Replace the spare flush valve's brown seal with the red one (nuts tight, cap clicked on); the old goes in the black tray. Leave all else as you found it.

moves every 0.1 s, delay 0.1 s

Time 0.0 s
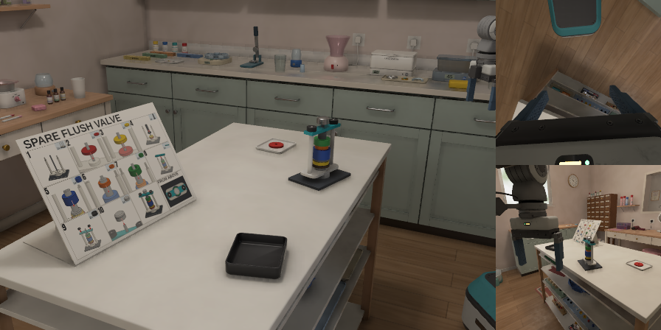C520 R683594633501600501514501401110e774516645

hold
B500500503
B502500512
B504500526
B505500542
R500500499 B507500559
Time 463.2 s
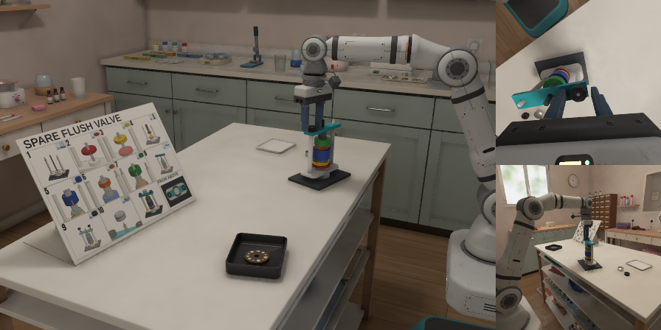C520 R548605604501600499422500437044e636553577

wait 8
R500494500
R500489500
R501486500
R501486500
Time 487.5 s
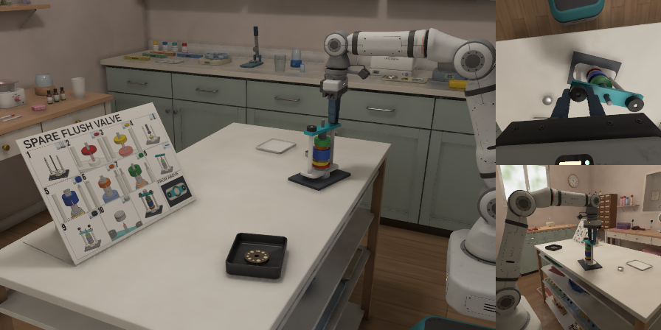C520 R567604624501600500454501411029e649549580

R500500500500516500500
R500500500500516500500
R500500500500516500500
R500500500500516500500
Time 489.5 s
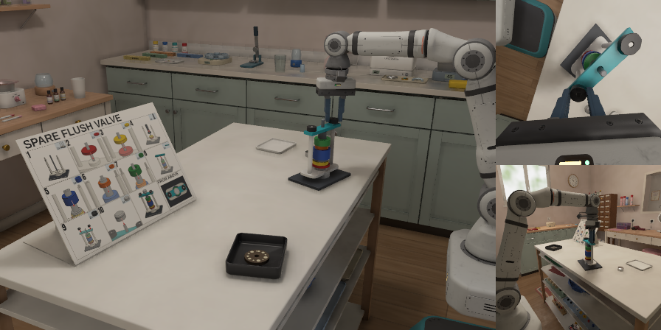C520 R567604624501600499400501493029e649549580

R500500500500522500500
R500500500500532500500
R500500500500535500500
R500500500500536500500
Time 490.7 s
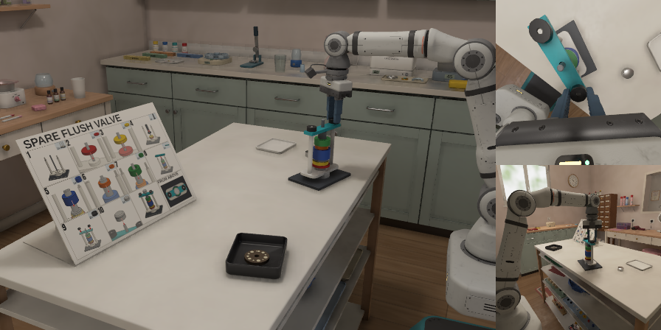C520 R568604624499600499468501595029e649549580

R500500500500514500500
R500500500500504500500
hold
hold
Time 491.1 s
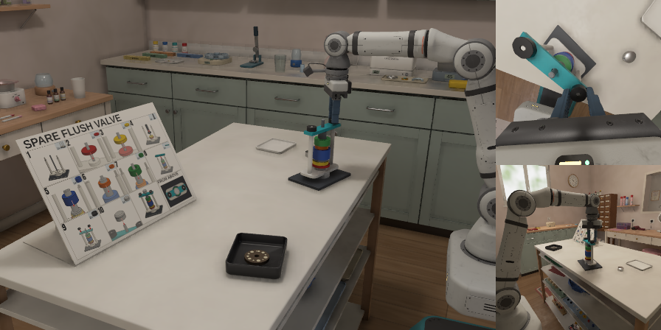C520 R568604624499600499493501600029e649549579

R500500500500500500516
hold
hold
hold
hold
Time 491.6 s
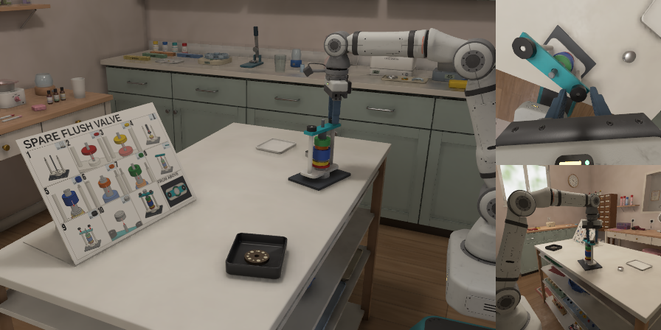C520 R568604624499600499493501600045e649549579

hold
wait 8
R500500500500493500500
R500500500500481500500
R500500500500472500500
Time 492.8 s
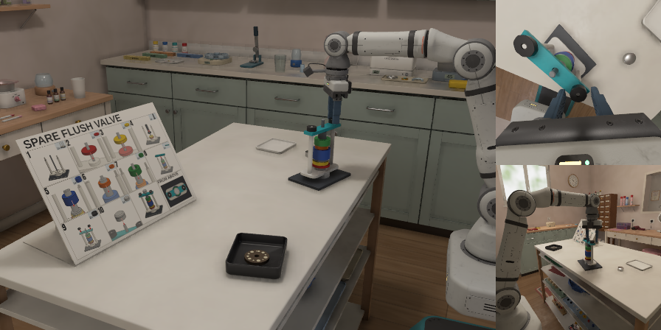C520 R568604624499600499486501599045e649549579

R500499500500468500500
R500499500500468500500
R501500500500468500500
R500500500500468500500
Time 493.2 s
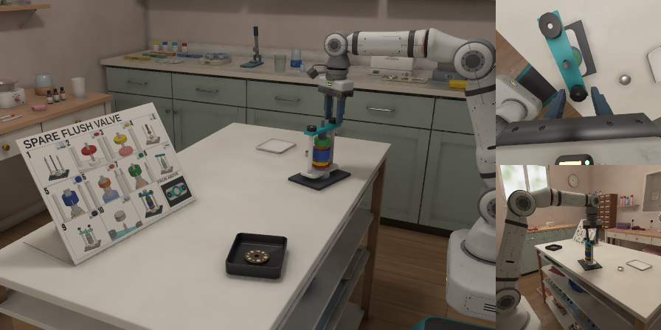C520 R567604624500600499444501583045e649549580

R500500500500468500500
R500500500500468500500
R500500500500468500500
R500499500500468500500
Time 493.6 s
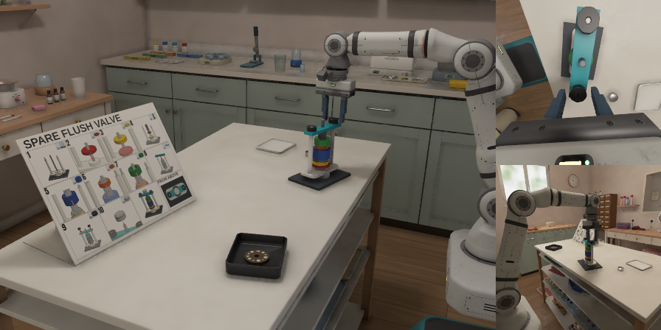C520 R567604624500600499413501549045e649549579

R500500500500468500500
R500500500500468500500
R500500500500468500500
R500500500500468500500
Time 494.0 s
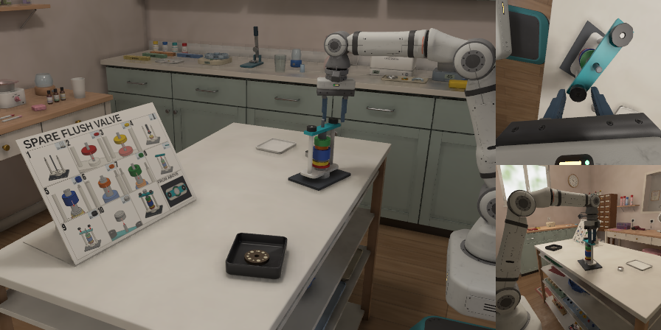C520 R567604624501600499400501504045e649549579

R500500500500469500500
R501499500500469500500
R501499499500468500500
R500500500500468500500
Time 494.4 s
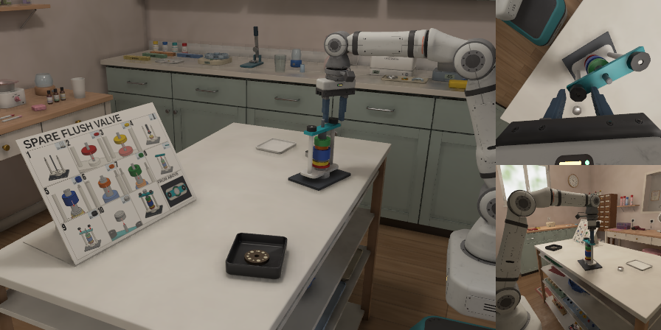C520 R567604624501600500409501459045e649549579

R500500500500468500500
R500500500500468499500
R500500500500468500500
R499500500500468500500
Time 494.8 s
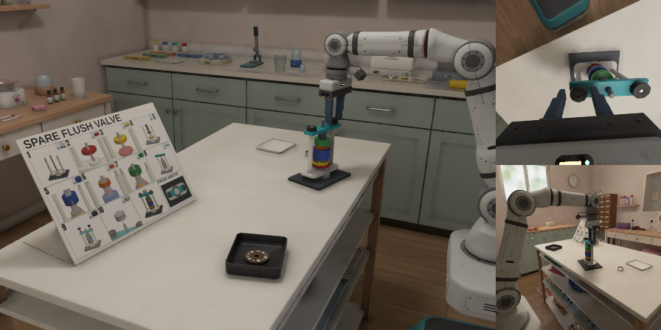C520 R567604624502600500437501422045e649549580

R500500501500468500500
R500499500500468500500
R500500500500469500500
R501500500500469500500
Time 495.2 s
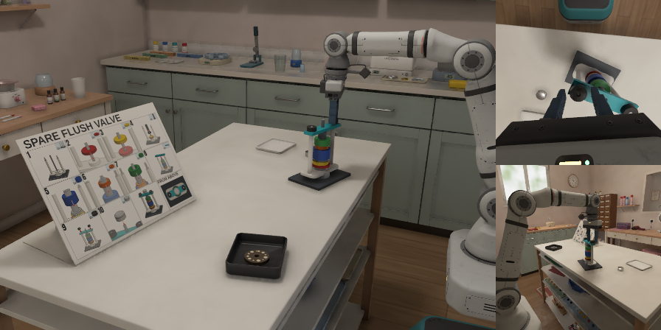C520 R567604624501600500479501402045e649549580

R501500500500475500500
R500499500500487500500
hold
R500500500
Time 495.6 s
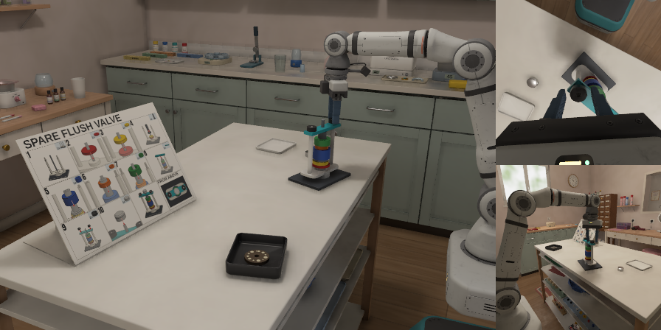C520 R567604624501600501507501400045e649549580

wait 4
R500500500500500500494
hold
hold
R500500500500500500494
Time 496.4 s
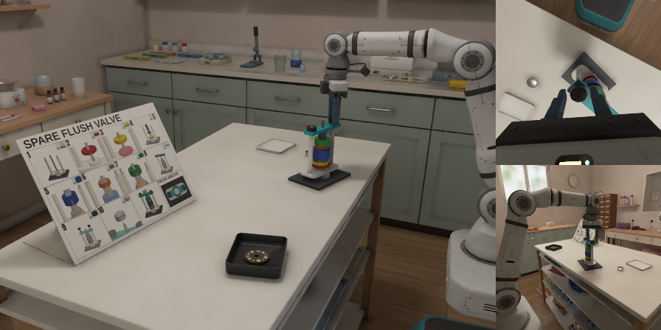C520 R567604624501600501507501400039e649549580

hold
R500500500500500500494
hold
R500499500500500500494
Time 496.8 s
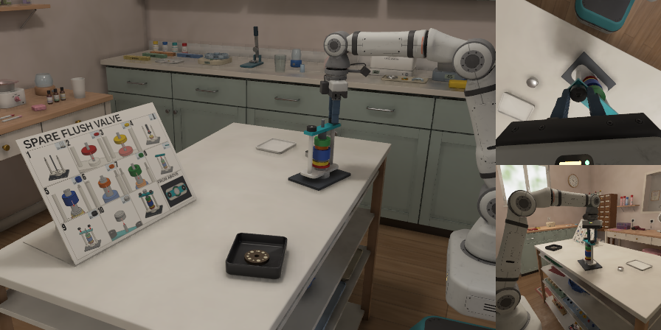C520 R567604624501600501507501400029e649549580

hold
hold
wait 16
R500500500500509500500
R500500500500525500500
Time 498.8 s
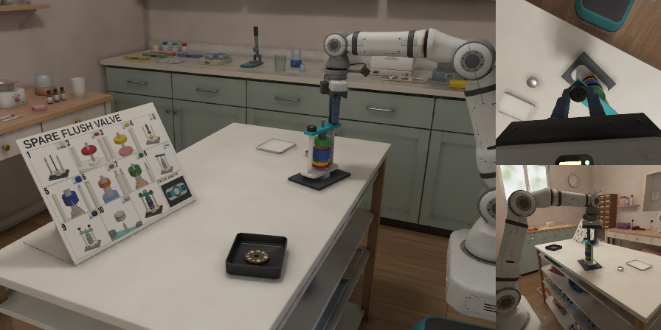C520 R567604624501600501506501400029e649549580

R500500500500537500500
R500500500500541500500
R500500500500541500500
R500500500500541500500
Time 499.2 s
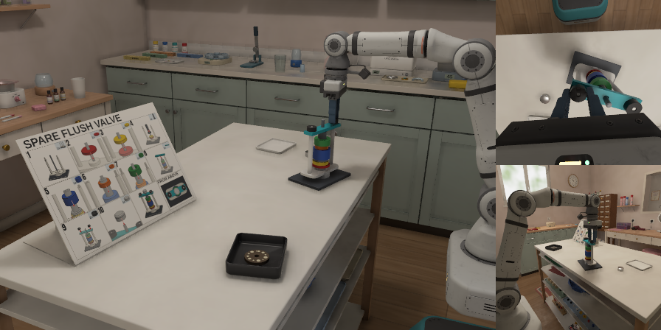C520 R567604624501600500455501411029e649549580

R500500500500541500500
R500500500500541500500
R500500500500541500500
R500500500500541500500
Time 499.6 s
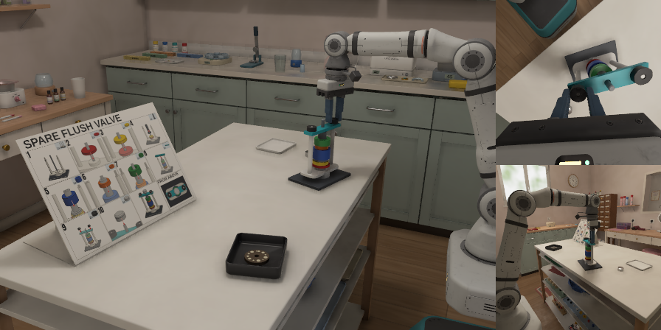C520 R567604624501600499413501451029e649549580

R500500500500541500500
R500500500500541500500
R500500500500541500500
R500500500500542500500
